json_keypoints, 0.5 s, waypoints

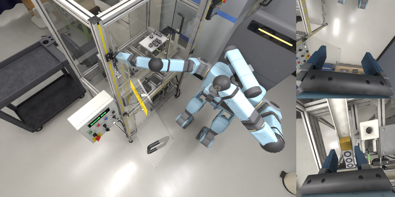R 472 -919 1108, 0 -42 -91, -100 0 0, 46. L 429 -59 1466, 0 0 -100, 0 100 0, 94. Camera 972 -36 2255, -36 -31 -88, -68 74 2
{"right": {"points": [472.4, -867.6, 1216.5, 505.0, -918.6, 1107.8, 439.5, -918.5, 1107.8]}, "left": {"points": [428.6, -58.6, 1585.7, 428.5, -1.7, 1465.6, 428.6, -115.7, 1465.7]}}

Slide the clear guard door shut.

{"right": {"points": [484.7, -797.4, 1246.1, 519.7, -852.1, 1140.0, 454.2, -854.7, 1140.0]}, "left": {"points": [428.6, -58.8, 1585.7, 428.5, -1.9, 1465.7, 428.6, -115.9, 1465.8]}}
